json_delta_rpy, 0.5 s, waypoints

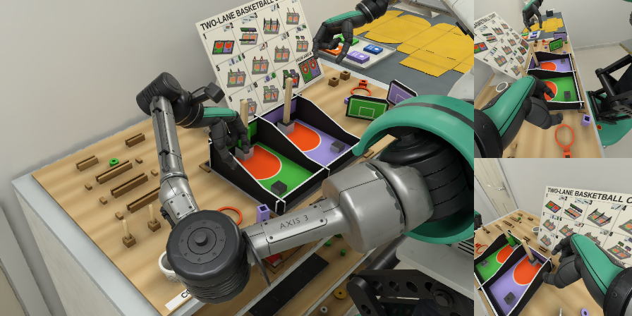R 502 -214 196, -22 60 -77, 94 34 0, 28, tips 15 17 124, 15 76 125, 6 44 74, -10 40 66, -22 40 59. L 406 201 149, -43 -14 -89, -30 95 0, 24, tips 15 -20 125, 15 -74 126, 7 -43 74, -10 -41 66, -21 -39 60. Base. Camera -109 700 707, 57 -54 -62, -69 -72 0

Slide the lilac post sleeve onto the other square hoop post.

{"right": {"position": {"x": 0.0, "y": -0.1, "z": 0.0}, "thumb": {"thumb_x": 0.1, "thumb_y": 0.1, "thumb_z": 0.0}, "middle": {"middle_x": -0.8, "middle_y": 0.0, "middle_z": 0.1}, "ring": {"ring_x": -0.1, "ring_y": 0.4, "ring_z": -0.3}, "little": {"little_x": 0.4, "little_y": 0.0, "little_z": -0.6}}, "left": {"position": {"x": -58.8, "y": 7.4, "z": -47.0}, "rotation": {"roll": 0.0, "pitch": 0.0, "yaw": -35.4}, "thumb": {"thumb_x": 0.1, "thumb_y": 0.2, "thumb_z": 0.0}, "index": {"index_x": -0.1, "index_y": 0.0, "index_z": 0.0}, "middle": {"middle_x": 0.0, "middle_y": 0.0, "middle_z": 0.1}, "little": {"little_x": 0.2, "little_y": 0.1, "little_z": 0.0}}, "base": {"forward": 0.1, "left": -0.2, "turn_left": 0.0}}
